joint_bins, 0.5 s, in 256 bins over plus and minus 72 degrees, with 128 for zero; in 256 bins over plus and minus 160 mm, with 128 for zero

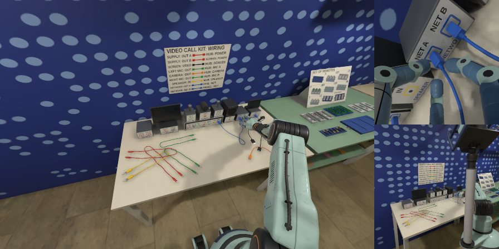R joints 41 69 62 -65 -42 -135, 674 -435 51, 91 -3 -41, -41 -1 -91, 24, tips 0 -18 147, 18 11 147, -18 11 147. Torso joints 277. Base. Head -14 44. Camera 53 190 731, 70 -17 -69, -24 -97 0

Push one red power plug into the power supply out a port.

123 99 171 119 128 133 37 128 128 128 128 128 128 128 128 128 128 128 128 128 128 128
